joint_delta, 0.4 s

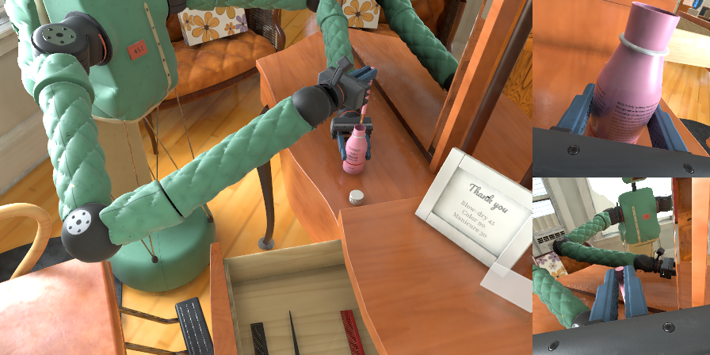R joints 72 46 -61 106 117 -22 146, 845 -40 315, 37 93 -1, 93 -37 0, 9. L joints 83 40 -100 103 -64 -1 -35, 854 -37 58, 44 -88 -21, -89 -45 0, 55. Torso joints 652. Camera 989 -932 841, -29 64 -71, 91 42 1

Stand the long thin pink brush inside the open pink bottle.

R461498511502502505466491 L501500500500500500500490
